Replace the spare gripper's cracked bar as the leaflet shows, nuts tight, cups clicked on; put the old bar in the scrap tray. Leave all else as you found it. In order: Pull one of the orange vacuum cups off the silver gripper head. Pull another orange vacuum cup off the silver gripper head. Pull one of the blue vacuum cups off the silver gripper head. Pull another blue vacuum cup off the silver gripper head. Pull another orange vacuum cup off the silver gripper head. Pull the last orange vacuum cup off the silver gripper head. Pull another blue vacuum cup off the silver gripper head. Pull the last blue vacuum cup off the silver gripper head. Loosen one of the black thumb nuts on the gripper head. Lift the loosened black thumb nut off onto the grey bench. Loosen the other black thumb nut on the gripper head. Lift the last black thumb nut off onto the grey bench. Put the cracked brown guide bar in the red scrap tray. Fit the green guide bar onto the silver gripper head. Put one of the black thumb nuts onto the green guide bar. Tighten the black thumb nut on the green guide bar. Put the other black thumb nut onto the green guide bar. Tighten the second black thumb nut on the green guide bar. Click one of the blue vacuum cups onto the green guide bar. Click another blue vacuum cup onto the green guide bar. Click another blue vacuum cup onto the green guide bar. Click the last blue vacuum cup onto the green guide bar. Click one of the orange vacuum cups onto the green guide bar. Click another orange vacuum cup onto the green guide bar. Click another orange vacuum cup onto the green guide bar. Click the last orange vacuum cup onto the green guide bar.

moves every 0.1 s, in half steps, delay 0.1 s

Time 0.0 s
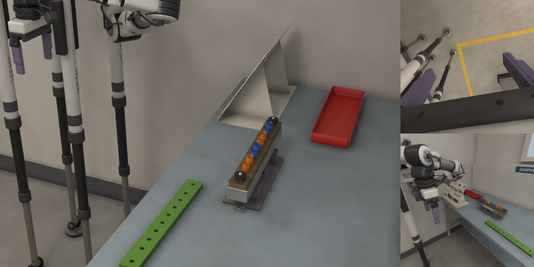C528 R393629570500600501466501406110e476592596

hold
R500494500
R500480500e500482500
R500462500e500464500
R500450500e500450500
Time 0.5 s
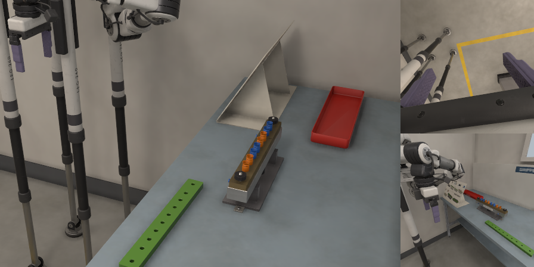C528 R393626570500600501466501406110e476591596

R500448500e500450500
R500454500e500452500
R500466500e501462498
Re501480498
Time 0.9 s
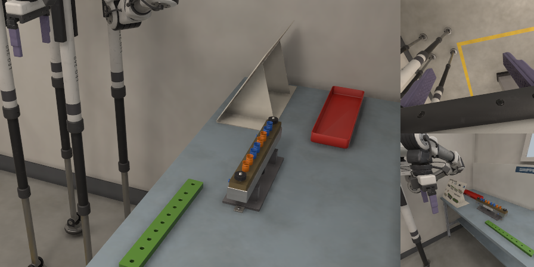C528 R393616570500600501466501406110e476581596

hold
hold
hold
hold
hold
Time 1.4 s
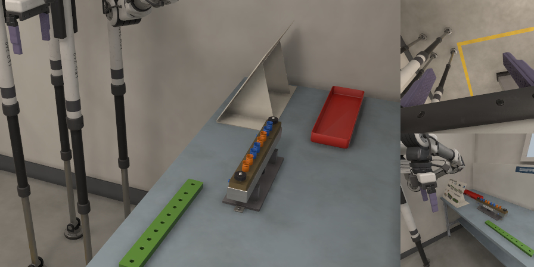C528 R393615570500600501466501406110e476579596

B500499500
B501496500
B503491500
B505486500
B506481500
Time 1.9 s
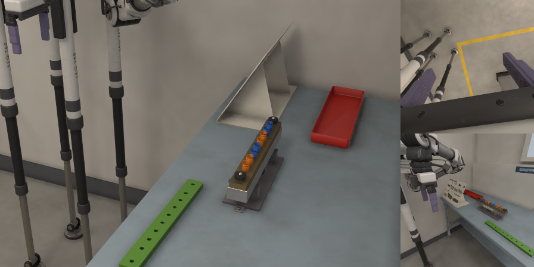C528 R393615569500600501466501406110e476579594

B507477500
B508473500
B509470500
B510466500
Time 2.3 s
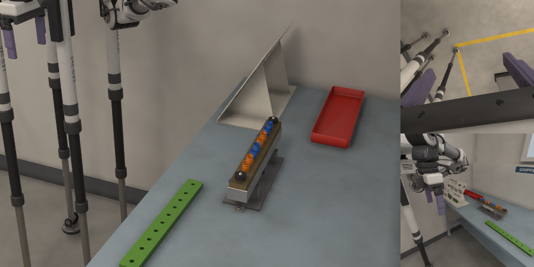C528 R392615560500600501466501406110e476579585

B511463500
B512460500
B513457500
B514455500
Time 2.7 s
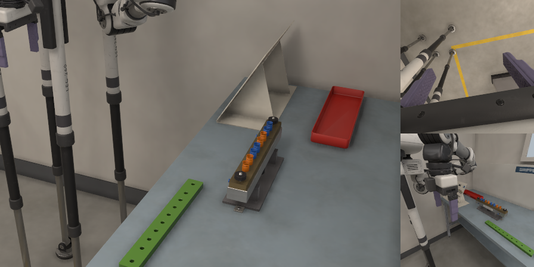C528 R392615545500600501466501406110e475579570

B515454500
B515453500
B514452500
B514452500
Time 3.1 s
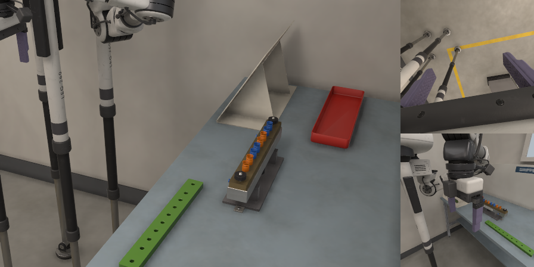C528 R391615525500600501466501406110e474579551

B514453500
B515453500
B514454500
B514456500
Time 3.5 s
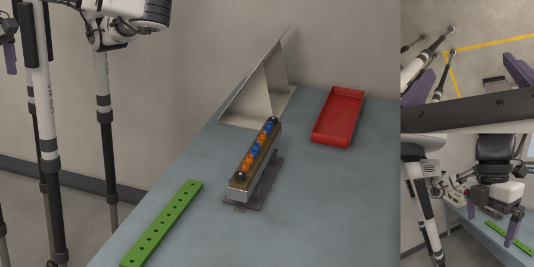C528 R390615506500600501466501406110e473579531

B512459500
B512462500
B511464500
B510467500
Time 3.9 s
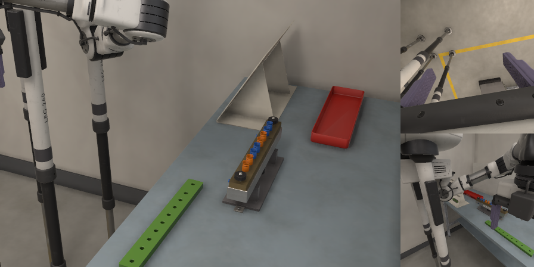C528 R389615488500600501466501406110e473579514

B509471500
B507476500
B506480500
B505484501
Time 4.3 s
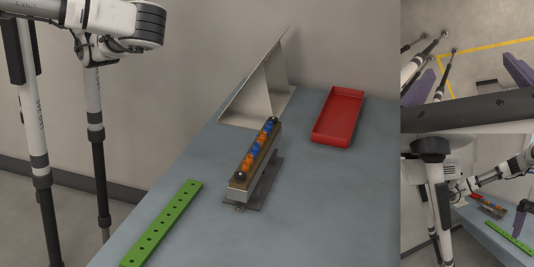C528 R389615475500600501466501406110e472579501

B504488500
B502493500
hold
hold
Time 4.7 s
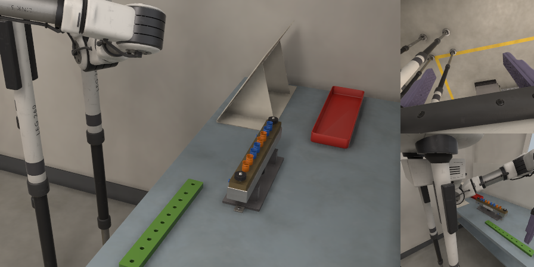C528 R389615470500600501466501406110e472579496

hold
hold
hold
hold
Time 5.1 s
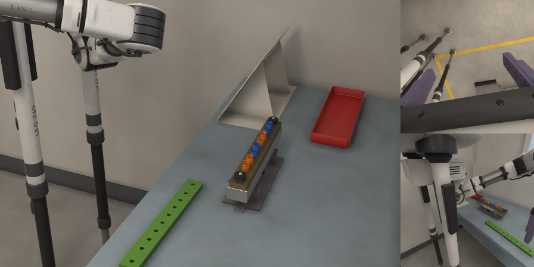C528 R389615470500600501466501406110e472579496

hold
E505501
E526504
E558508
E592513
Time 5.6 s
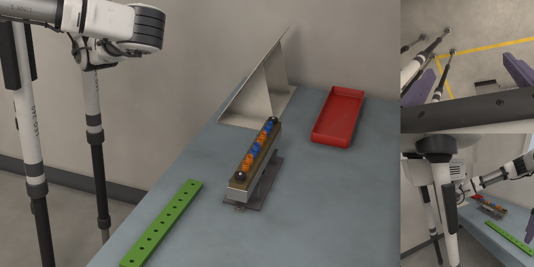C528 R389615470500600501466501406110e472579496

E615516
E620517
E605514
E572510
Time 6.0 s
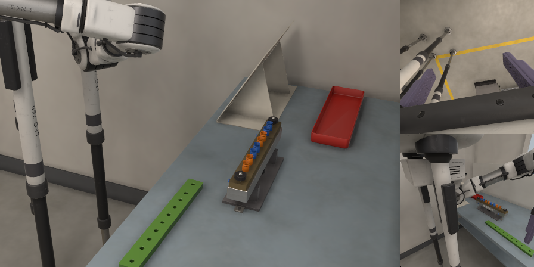C528 R389615470500600501466501406110e472579496

hold
hold
hold
hold
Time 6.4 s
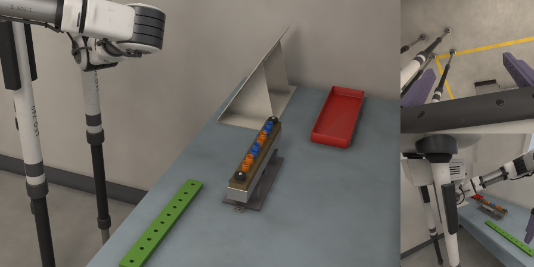C528 R389615470500600501466501406110e472579496

hold
hold
R531510512500490500460
R566522523500478500460
R597532534500468500460
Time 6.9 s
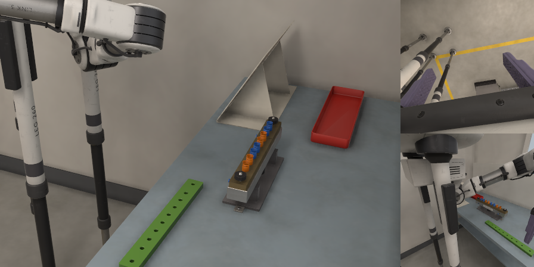C528 R390616471500600501468501405110e474579497

R606536538500464500500
R608538542500462500460
R608538542500462500500
R610536541502462500500
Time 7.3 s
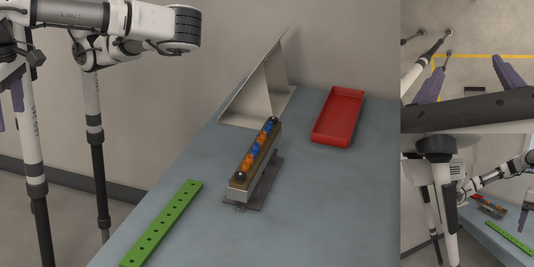C528 R410622478500600500491500400071e493582509

R610536539502462500500
R610538539502462500500
R610538539500464500500
R610538541500464498500
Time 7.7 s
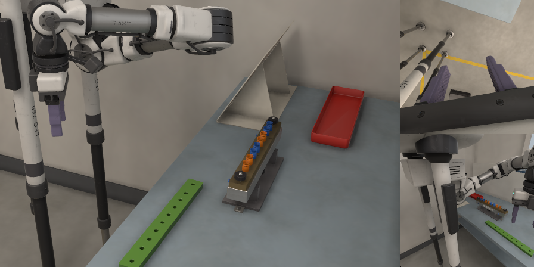C528 R432630486499600500518501402060e510587529

R610536541500462498500e550540618
R610536541502462498500e539534621
R610536539502462500500e522506630
R610538541502462500500e513500634
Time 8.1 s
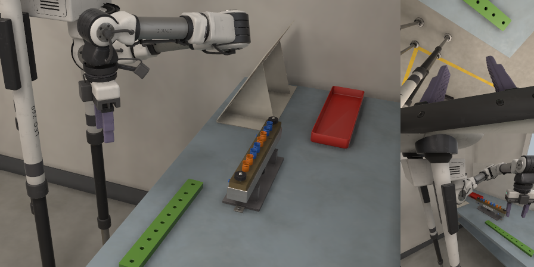C528 R454637493499600500542500409060e521595552

R610536541500462498500
R610538541500464498500
R612538541500464500500
R612536541500462500500
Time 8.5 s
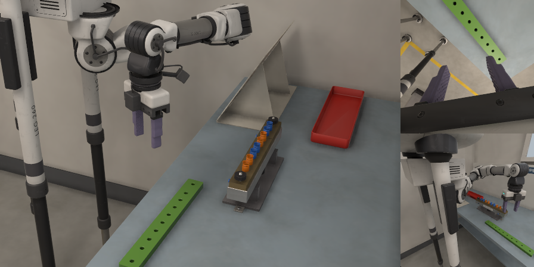C528 R476645501500600500564500423060e522598578

R610534541500462498500
R610536541502462498500
R610536541502462498500
R612534541500462498500
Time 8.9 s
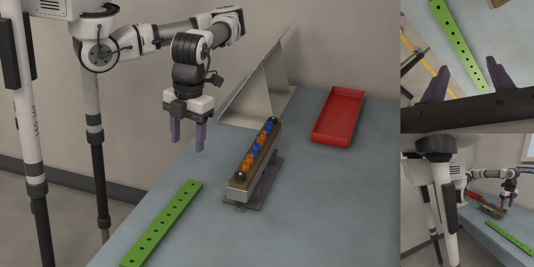C528 R498652509499600500582500443060e520604596

R610532541500466498500
R604532538500476500500
R597530536500488500500
R584526530
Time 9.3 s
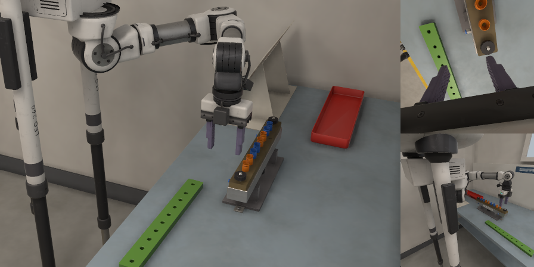C528 R520659517499600500593501463060e516608607

R566520525
R537510513
R515504503
hold
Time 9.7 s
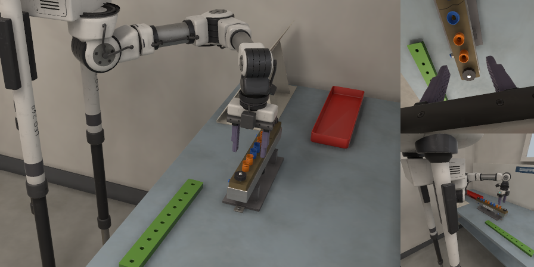C528 R533663522499600500593501464060e515610610

R500500500
hold
R496508503500500498473
R493526504e498516502
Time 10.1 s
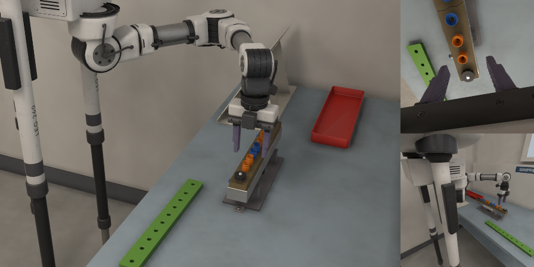C528 R534663522500600500593500464060e515610610

R489540506
R491546504500498500500
R495542503
R496536501
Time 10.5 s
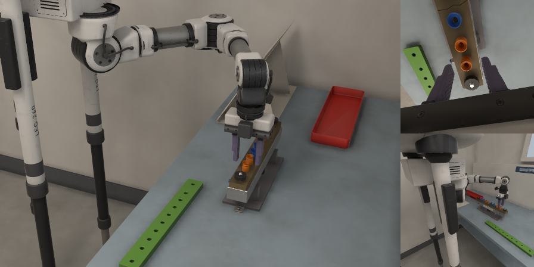C528 R532671523500600500594500465039e514614611

R498526502
hold
hold
hold
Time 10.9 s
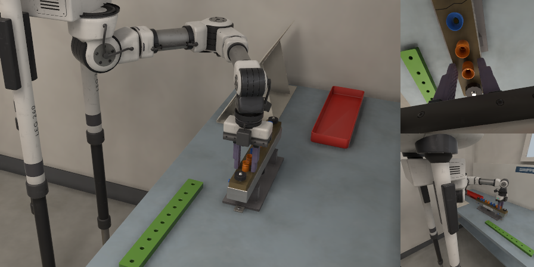C528 R532675523500600500594499465033e514616612

R500500500500500500467
hold
hold
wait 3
R500496500
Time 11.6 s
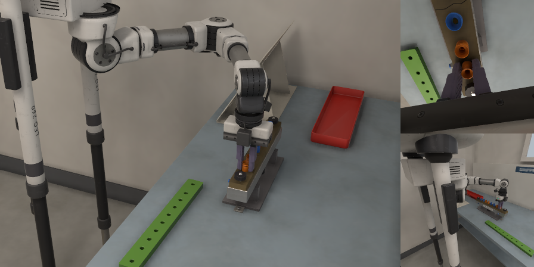C528 R532675523501600500594499465017e514616612

R500478500
R507458496
R536452487
R568468474
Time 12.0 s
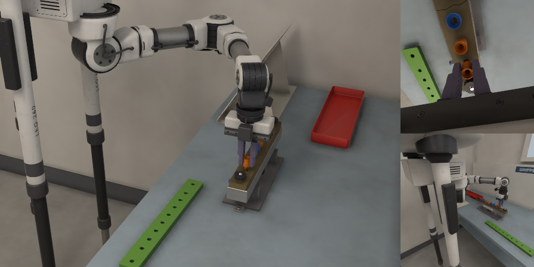C528 R533670522501600500594499465017e514615611

R591490467e524500448
R599502464
R599516464
R595532467
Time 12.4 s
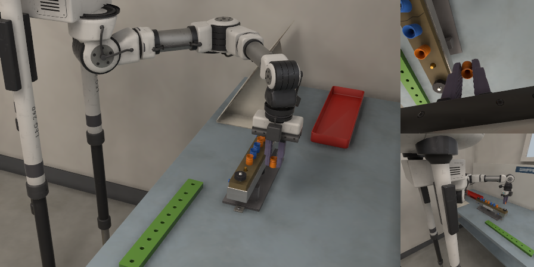C528 R550668516500600500594500465017e519613602

R580560472
R563580477
R540594486
R523596493
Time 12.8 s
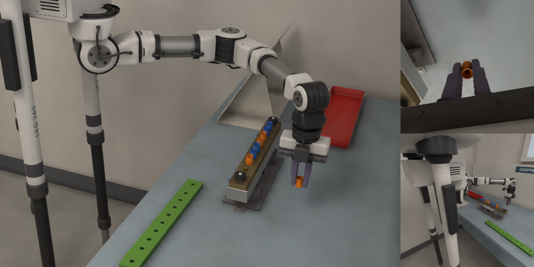C528 R565680510500600500594500465017e522618590

R510588498
R504574499
R500556500
R498542500502500500500
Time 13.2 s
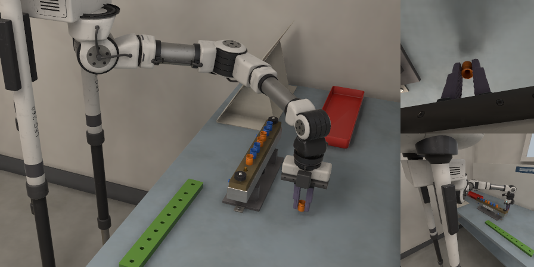C528 R567697509500600500594500465017e522626587

R498524500
hold
hold
R500502502500500500516
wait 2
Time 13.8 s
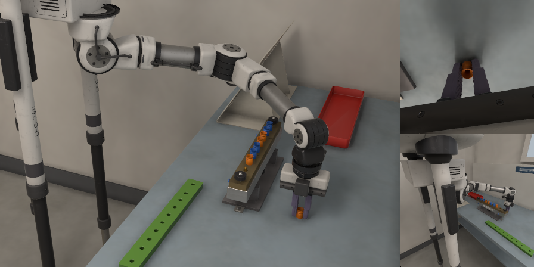C528 R567701509500600500594500465017e522628587

hold
R502500500
hold
R500494498
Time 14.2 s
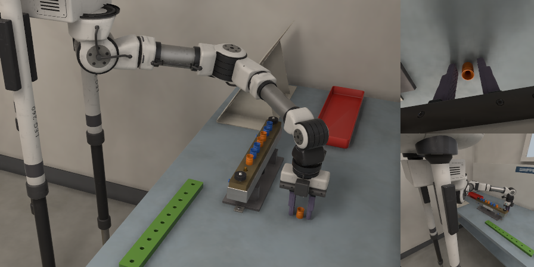C528 R567701510500600501594500465033e522628587

R500474500
R500448500
R498422500
R494406501e500458512
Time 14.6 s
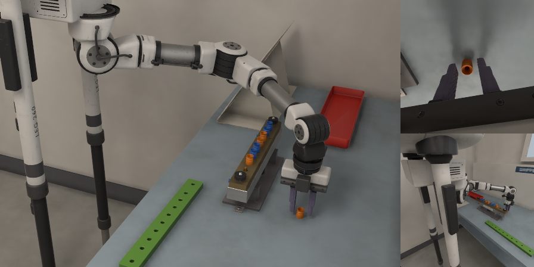C528 R567696510500600501594500465033e522626587

R485398509e496458523
R473400516
R453412530
R435430540
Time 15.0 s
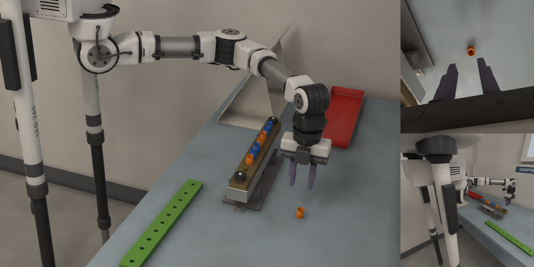C528 R564677511501600500594499465033e522617591

R420456551
R413476556
R409494557
R415504554
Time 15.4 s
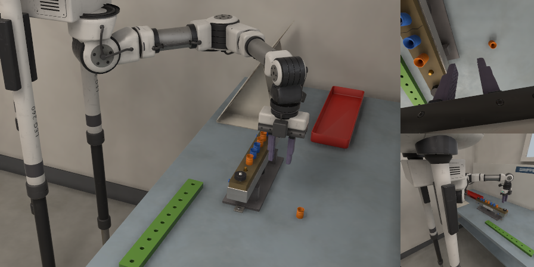C528 R550666521501600501594499465033e517612605

R431522544
R451536532
R475544515
R491540506
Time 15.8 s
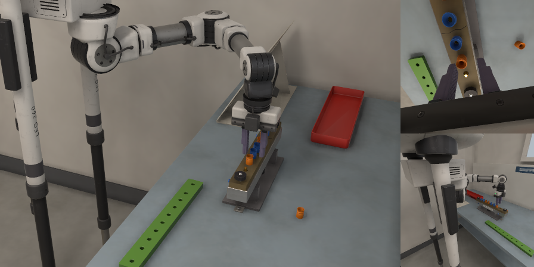C528 R536669530501600501594499465033e511613616

R498526500
hold
hold
hold
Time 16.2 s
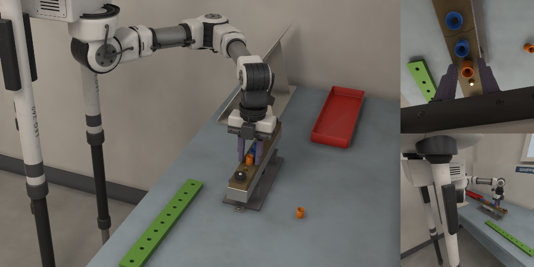C528 R535675531500600501594500465033e511616617

R500500500498502500467
hold
R500500500500500500500
hold
hold
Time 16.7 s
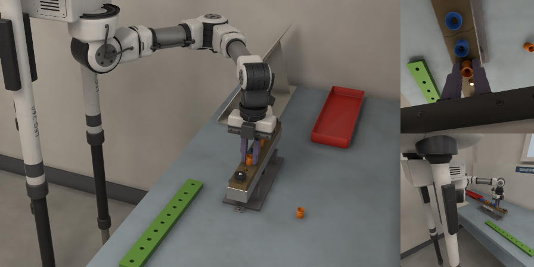C528 R535675531500600500593500464017e511616618

hold
R500488500
R502468500e502494498
R521456492e507484486
R553458481e518484470
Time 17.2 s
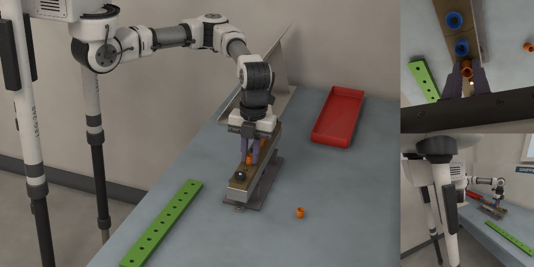C528 R535673530500600501593500464017e511615617

R582480469
R597496464
R599510464
R597522466
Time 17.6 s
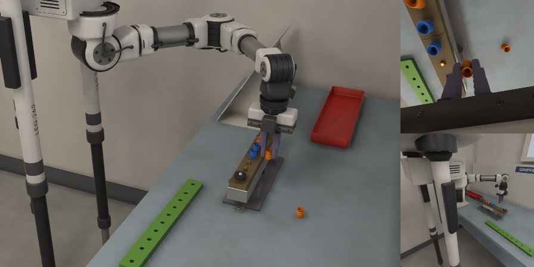C528 R549668525500600500593501464017e516613609

R587546468
R572570473
R551588482
R531594490
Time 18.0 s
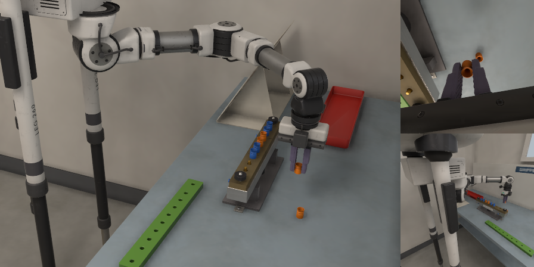C528 R566676519499600500593501465017e520616596

R514592497
R506582499
R502564500
R500550500
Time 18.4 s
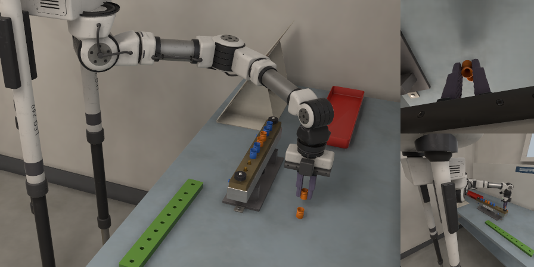C528 R570693517500600500594500465017e521625592

R500532502
hold
R500502500
hold
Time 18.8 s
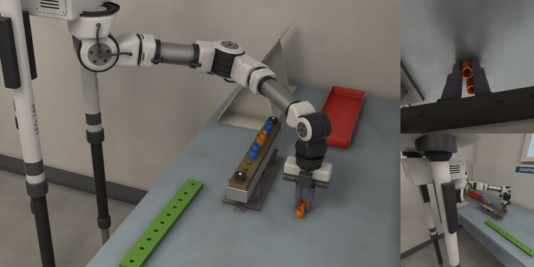C528 R570700517500600500593500465017e521628592

hold
R500502500500500500516
hold
hold
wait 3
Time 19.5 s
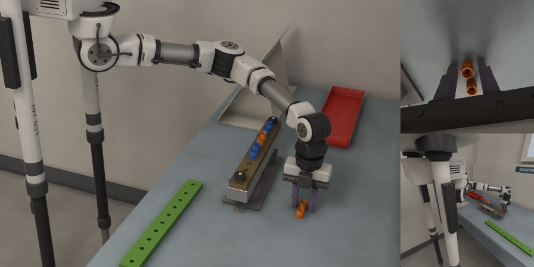C528 R570701517500600500594500465033e521628592

R500486500e500502502
R500462500
R498434500
R498412500
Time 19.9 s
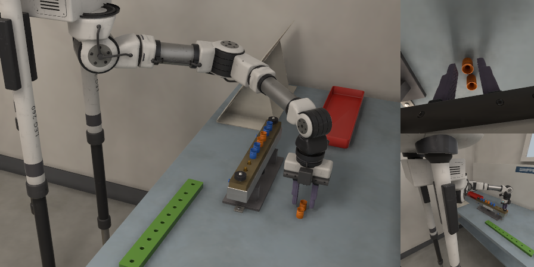C528 R570696517500600500593500465033e521628592

R489402506
R480398512
R462406524
R444420536
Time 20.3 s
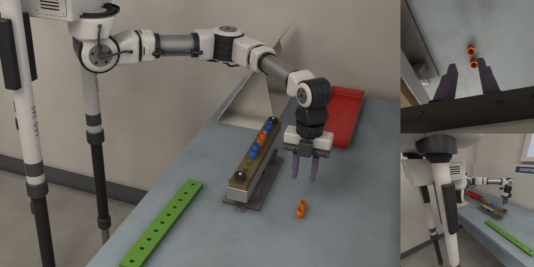C528 R567677519501600500594499465033e521618596

R428444547500500502500
R417468555
R411488557
R411500557e456510578
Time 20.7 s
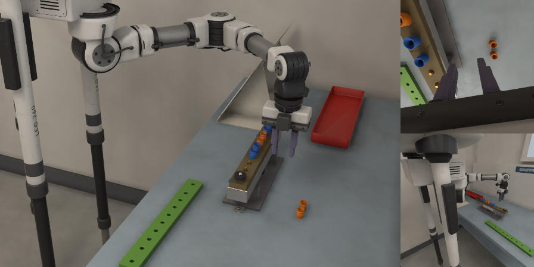C528 R553666529501600500593499464033e516612608

R422514548
R440530538
R462542524
R484544511
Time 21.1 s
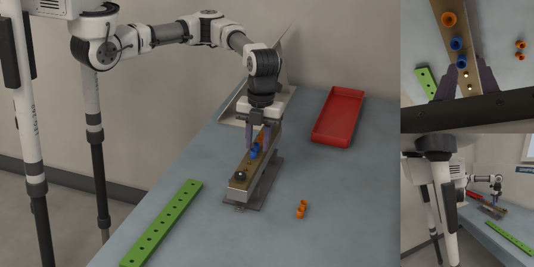C528 R539670538500600500593500464033e508614621

R496532503
R500516500
hold
hold
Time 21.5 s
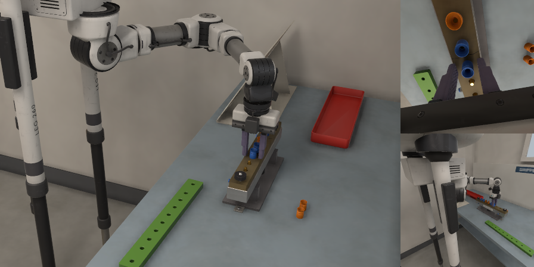C528 R538675538500600500593500464033e507617623

R500500500500500500467
hold
hold
hold
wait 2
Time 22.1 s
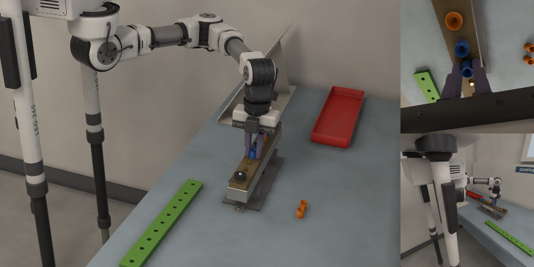C528 R538675538500600500593500464017e507617623

R500498500
R502480498
R507460496
R536454487
R568466474
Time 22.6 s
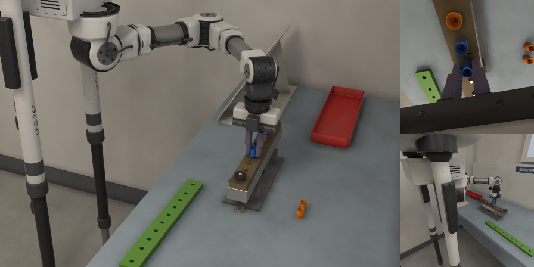C528 R538672538499600501593501464017e507615623

R593488465
R601500463
R599516464
R593532467
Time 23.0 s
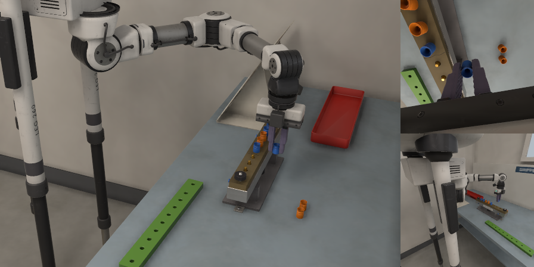C528 R554668532499600500593501464017e514613612

R580560472
R563580479
R540594486e510556467
R523594493e504556479
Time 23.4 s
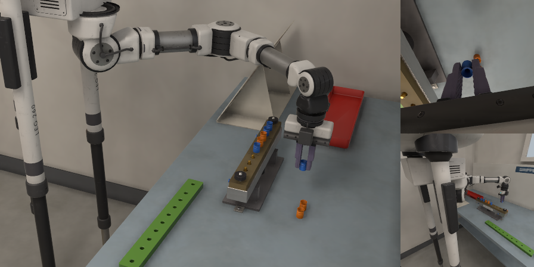C528 R570678526499600500593501465017e519617600

R507588496e500546490
R502572500e497532496
R500558500
R500542500
